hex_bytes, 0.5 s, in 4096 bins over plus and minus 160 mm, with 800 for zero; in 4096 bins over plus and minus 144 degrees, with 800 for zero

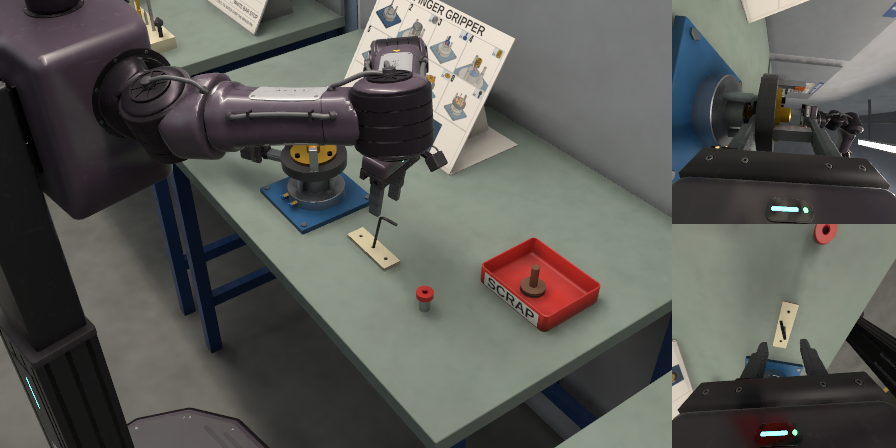R 48 835 1096, -12 99 10, -63 0 -78, 45. L -118 842 1302, 89 0 -46, 0 -100 0, 68. Base. Camera 963, -3 63 78, 100 4 0

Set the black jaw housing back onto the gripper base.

8008008008008008009648017677FD804800802BF2800800800
